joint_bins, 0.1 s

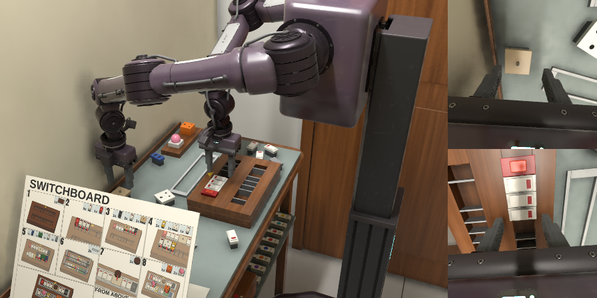R joints 76 14 -111 103 -69 -19 88, 333 -12 106, 0 0 -100, 100 1 0, 56. L joints 78 12 -112 50 -64 7 36, 582 132 91, -1 0 -100, -100 9 1, 60. Torso joints 846. Base. Camera -171 1081 935, 35 -77 -53, -91 -40 -1

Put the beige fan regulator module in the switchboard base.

128 141 126 139 129 124 130 129 126 125 127 123 130 129 126 139 128 128 128 128
